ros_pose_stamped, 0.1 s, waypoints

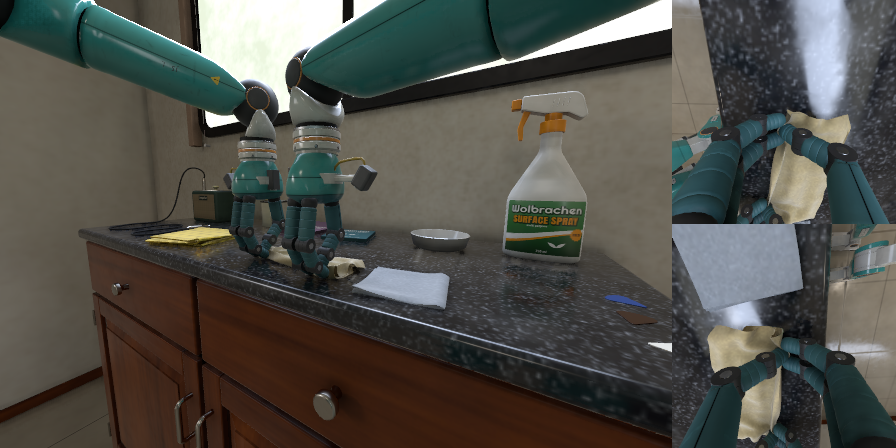R 442 256 835, 0 0 -100, -100 3 0, 0, tips 0 -4 142, 12 5 144, -12 5 144. L 467 395 836, 2 0 -100, 100 -3 2, 0, tips 0 3 141, 12 -6 144, -12 -6 144. Head 33 8. Camera 169 51 941, 83 54 -14, 55 -84 0
right_pose: {position: {x: 0.4421, y: 0.2563, z: 0.8355}, orientation: {x: 0.697, y: -0.717, z: 0.001, w: 0.000}}
right_gripper: {position: 0.0000}
right_thumb: {thumb_x: 0.0000, thumb_y: -0.0038, thumb_z: 0.1416}
right_index: {index_x: 0.0115, index_y: 0.0048, index_z: 0.1439}
right_middle: {middle_x: -0.0115, middle_y: 0.0051, middle_z: 0.1442}
left_pose: {position: {x: 0.4670, y: 0.3948, z: 0.8360}, orientation: {x: 0.716, y: 0.698, z: 0.006, w: 0.005}}
left_gripper: {position: 0.0000}
left_thumb: {thumb_x: 0.0000, thumb_y: 0.0032, thumb_z: 0.1406}
left_index: {index_x: 0.0115, index_y: -0.0064, index_z: 0.1441}
left_middle: {middle_x: -0.0115, middle_y: -0.0062, middle_z: 0.1443}
head: {pan: 0.578, tilt: 0.139}

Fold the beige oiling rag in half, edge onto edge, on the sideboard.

right_pose: {position: {x: 0.4493, y: 0.2558, z: 0.8628}, orientation: {x: 0.696, y: -0.718, z: 0.006, w: 0.001}}
right_thumb: {thumb_x: 0.0000, thumb_y: 0.0133, thumb_z: 0.1307}
right_index: {index_x: 0.0115, index_y: -0.0095, index_z: 0.1364}
right_middle: {middle_x: -0.0115, middle_y: -0.0107, middle_z: 0.1364}
left_pose: {position: {x: 0.4690, y: 0.3945, z: 0.8630}, orientation: {x: 0.716, y: 0.698, z: 0.007, w: 0.005}}
left_thumb: {thumb_x: 0.0000, thumb_y: -0.0129, thumb_z: 0.1314}
left_index: {index_x: 0.0115, index_y: 0.0095, index_z: 0.1360}
left_middle: {middle_x: -0.0115, middle_y: 0.0108, middle_z: 0.1365}
head: {pan: 0.576, tilt: 0.146}
